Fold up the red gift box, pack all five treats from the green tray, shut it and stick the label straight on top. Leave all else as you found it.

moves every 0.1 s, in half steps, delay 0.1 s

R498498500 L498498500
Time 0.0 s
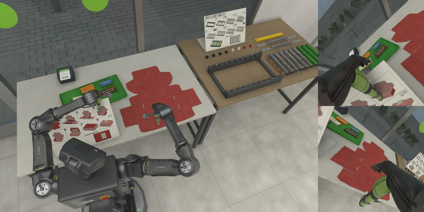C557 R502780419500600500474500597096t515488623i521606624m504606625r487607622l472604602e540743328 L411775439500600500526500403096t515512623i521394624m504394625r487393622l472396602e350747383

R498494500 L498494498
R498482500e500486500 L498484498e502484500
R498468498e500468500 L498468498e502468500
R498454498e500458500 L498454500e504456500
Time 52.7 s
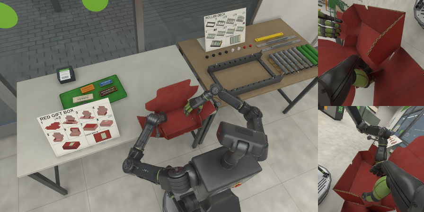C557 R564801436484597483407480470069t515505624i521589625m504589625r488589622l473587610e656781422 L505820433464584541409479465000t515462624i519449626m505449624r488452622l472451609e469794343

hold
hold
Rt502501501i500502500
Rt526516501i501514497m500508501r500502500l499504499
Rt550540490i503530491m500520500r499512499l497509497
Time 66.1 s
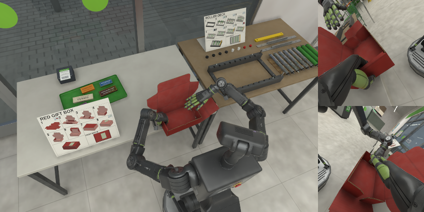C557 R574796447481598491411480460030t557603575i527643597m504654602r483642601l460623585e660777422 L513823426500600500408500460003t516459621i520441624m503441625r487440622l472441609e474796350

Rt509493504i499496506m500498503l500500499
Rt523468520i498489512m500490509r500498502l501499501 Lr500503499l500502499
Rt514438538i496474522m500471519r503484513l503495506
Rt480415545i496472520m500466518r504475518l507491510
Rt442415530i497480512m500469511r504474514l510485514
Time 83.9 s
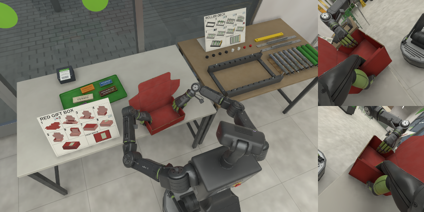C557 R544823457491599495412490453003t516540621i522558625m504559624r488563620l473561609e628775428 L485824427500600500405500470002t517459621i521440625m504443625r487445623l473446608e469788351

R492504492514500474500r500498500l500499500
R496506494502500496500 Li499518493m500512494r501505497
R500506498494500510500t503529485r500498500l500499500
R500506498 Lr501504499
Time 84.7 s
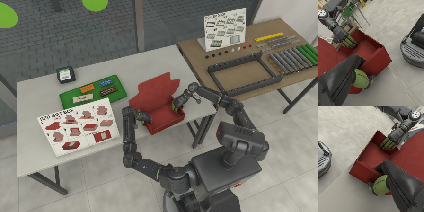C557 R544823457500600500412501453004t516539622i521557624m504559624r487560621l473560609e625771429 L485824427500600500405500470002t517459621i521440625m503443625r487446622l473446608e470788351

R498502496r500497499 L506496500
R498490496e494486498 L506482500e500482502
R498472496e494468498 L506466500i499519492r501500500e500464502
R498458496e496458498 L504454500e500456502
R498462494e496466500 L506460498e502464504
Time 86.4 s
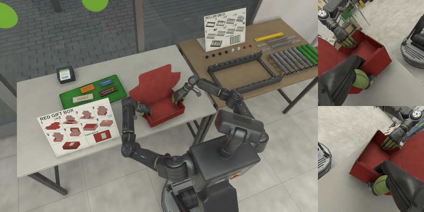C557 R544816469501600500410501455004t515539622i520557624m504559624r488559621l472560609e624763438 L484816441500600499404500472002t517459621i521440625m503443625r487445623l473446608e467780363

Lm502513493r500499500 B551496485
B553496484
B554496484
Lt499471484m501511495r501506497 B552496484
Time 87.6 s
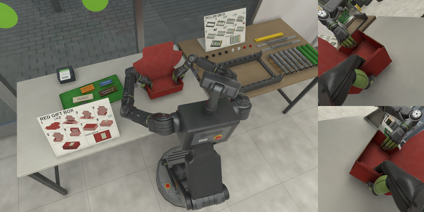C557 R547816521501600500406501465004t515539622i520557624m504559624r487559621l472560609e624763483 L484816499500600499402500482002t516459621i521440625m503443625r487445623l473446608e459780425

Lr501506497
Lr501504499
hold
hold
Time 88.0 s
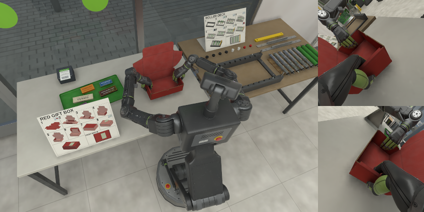C557 R547816520501600500406501465004t515539622i520557624m504559624r487559621l472560609e624763483 L484816498500600499402500482002t517459621i521440625m503443625r488446622l473446608e459780425

Lr499500500
hold
hold
R532496494500506502500 L538496510500506500500
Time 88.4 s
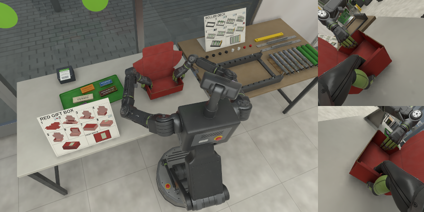C557 R547816520501600500406501465004t515539622i520557624m504559624r487559621l472560609e624763483 L484816498500600499402500482002t516459621i521440625m503443625r487445623l473446608e459780425

R568498492500512502500 L572496522500514500500
R590498492500516502500 L592494528500518500500
R590498488500516502500 L590494526502516500500
R578504488500514502500e578500478 L578508522502514500500t500469482r501499500
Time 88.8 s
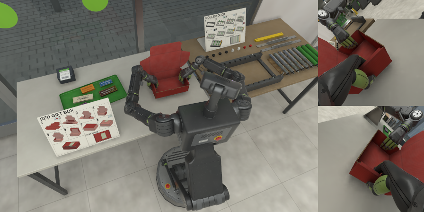C557 R561817519501600500404501473004t515539622i520557624m504558624r487559621l472559609e637764481 L497816503500600499400500491002t516459621i521440625m503443625r487445623l473446608e465780431

R562514490500512502500 L562522516500512500500
R534528496 L536530508
R508536498 L514532502t500470483r501507497
R494526498 L502522498
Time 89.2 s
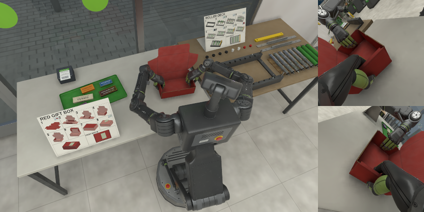C557 R573822518500600500402500479004t515539622i520557625m504559624r487559621l472560609e650765476 L508822506499600499400499497002t517459621i521440625m503443625r488445623l473446608e473781436

R492510498 L500508498t499478490i499514495m501508496r500504498
L500500500t499492497i500505499m500503499r500500499
Lt500501500i500499500m500499500r500497501l500499500
Lt500502500i500496500m500496500r500495501l500496500
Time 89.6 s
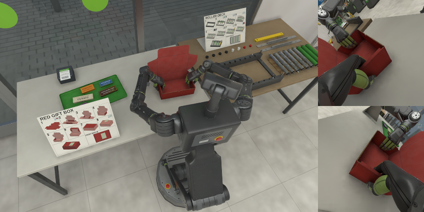C557 R572823518500600500402500479004t515539622i520557624m504558624r487559621l472560609e649767476 L508824506500600499400500497004t517461622i521440625m503443625r487446622l473446608e473782436

Lt499504500i500495500m500494500r500493501l500494500
Rt502527486i500486494 Lt498515501i500485500m500484500r501487499l500486501
Lt498518501i500490500m500487500r501490499l499488501
Lt499514502i500495500r500491499l499486500
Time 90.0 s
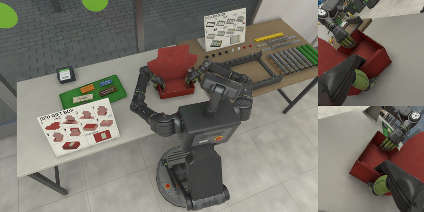C557 R572823518500600500402500479004t515539622i520557624m504558624r487559620l472559609e649767476 L508824506500600499400500497025t516471623i521429625m503432625r488435622l473436609e473782436

Lt500505501m501498500r499493500l500492500
Lt500500501
Lr500498500
L498498498l500499500
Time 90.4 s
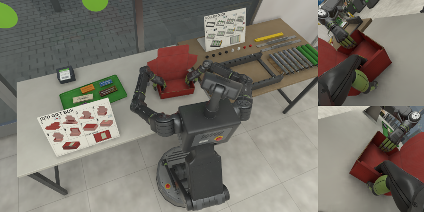C557 R572823518500600500402500479004t515539622i520557624m504558624r487559620l473559609e649767476 L508824506500600499400500498037t515480624i521428625m504427625r487427622l472426609e473782436

L496498496
hold
hold
hold
L498464498502500498500
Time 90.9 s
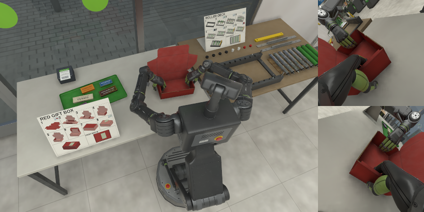C557 R572823518500600500402500479004t515539622i520557624m504558624r487559620l472559609e649767476 L507824506500600499400500498036t515479624i521428625m504427625r488427622l472425609e473783436

L498430500502496492500t500502500i500497500m500498500r500497500l500497500
L502418504506488474500
L510428506508478458500t500504500i500495500m500496500r500496500l500496500
L514434506510474448500i500497500r500497500
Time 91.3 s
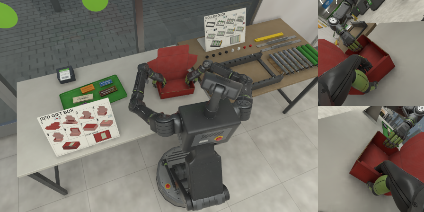C557 R572823518500600500402500479004t515539622i520557624m504558624r487559620l473559609e649767476 L508813506508600502401508494039t515480624i521426625m504426625r488425622l472423609e471781435

L518432506510474446500t500505500i500496500m500495500r500496500l500496500
L520428506510474446500m500497500
L520432506510474450500e500534468
L520480506508480462500
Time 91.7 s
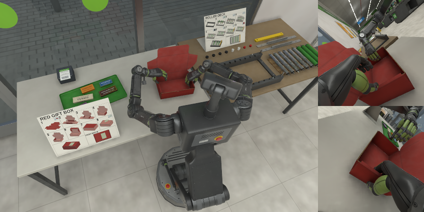C557 R572823518500600500402500479004t515539622i520557624m504558624r487559620l473559609e649767476 L513798508543589514414545478049t515485624i521421625m504421625r488421622l472418609e469787429

L520530506504488478500
L514550504502496490500
L506542502
L500538498
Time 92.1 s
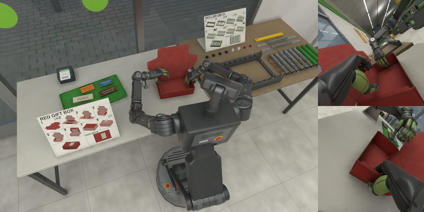C557 R572823518500600500402500479004t515539622i520557624m504558624r487559620l473559609e649767476 L517799510558579522426561472050t515486624i521421625m504420625r488420622l472418609e472794424

Rt502520491i500490496m500495497 L498534496
Rt500507498i500496499m500498499r500499500 L496520496
Rt500499500i500501500m500501500r500501500l500501500 L496516498t500505500
Rt500497500i500503500m500503500r500503500l500504500 L496514498t500508500
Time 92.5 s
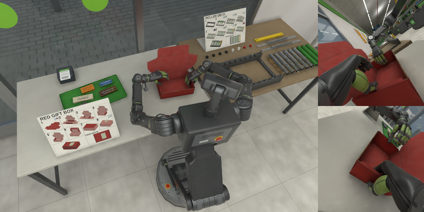C557 R572823518500600501402500479004t515539622i520558625m504559623r487559621l472559609e649767476 L516804510558579522426562472044t515480624i521421625m504420625r488420622l472418609e473796423

Rt500496500i500505500m500505500r500505500l500506500 L496514498t500510500
Rt500485501i500514500m500512501r500511500l499513501 L496512498t499512500
Rt500485502i501513501m500512502r500511501l500511500 L496512498t499514501
R500498498t500489501i501508500m500508501l500508500 Lt498516501
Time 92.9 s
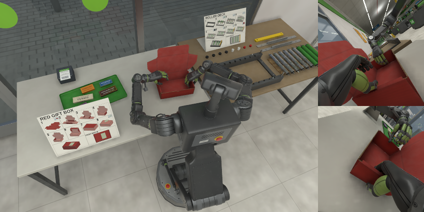C557 R572824518500600500402500479017t515532623i520564625m504565624r487565621l472567609e649768476 L516804510557579522426561472042t516478624i521421625m504420625r488420622l472418609e473796423

Rt500496501 Lt498517500
Lt498516500
Lt498516499
Lt497516499
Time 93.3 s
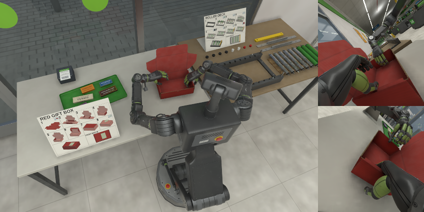C557 R572824518500600500402500479036t515521624i521572625m504573625r487572622l472574609e649768476 L516804510557579522426561472047t516482624i521421625m504420625r488420622l472418609e473795423

R498492500i500500501 Lt497517499
R500466498
R500438498500500504500t500497500i500502501m500502501r500503500l500503500 Lt497517499
R492424502496504524500i500502500
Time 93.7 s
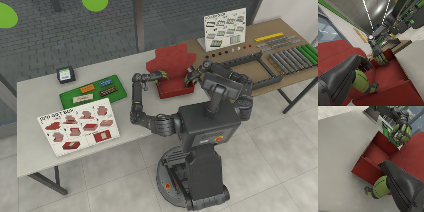C557 R572822518500600500402500479036t515521624i521573626m504573625r487572622l472574609e649767476 L516804510557579522426561472049t516485624i521421625m504420625r488420622l472418609e473795423

R482424504492508544500t500495500i500504500m500504500r500505500l500505500
R480428506490510552500e528516480
R478426508492510556500t501496500i500505500m500504500r500504500l500504500e524520480
R478424508492510556500t501497500m500503500r500503500l500503500 L500522498500500496500t498510499
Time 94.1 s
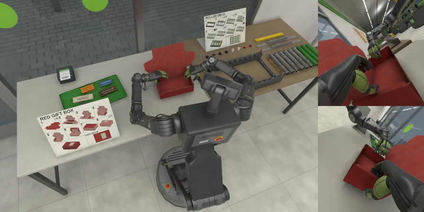C557 R568806518474596497405474484044t514517624i521576626m504577625r487577622l472579609e654767474 L516803510556580522426561472054t515490624i521421625m504420625r488420622l472418609e472795423

R476432506492510552500 Lt498509499
R476482506494508538500 L500522498t498508499
R478536504496504522500t500499500 Lt499507499
R484554500
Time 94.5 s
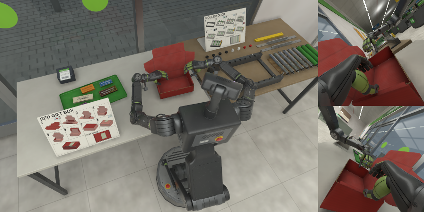C557 R563793520441581495419441492050t515514624i521580626m504579625r487580622l472582609e656774470 L516803510556580522426561471053t514489624i521421625m504420625r488420622l472418609e472795423

R492548500 Lt499509499
R496540498
R498534498500500500500
R500524498
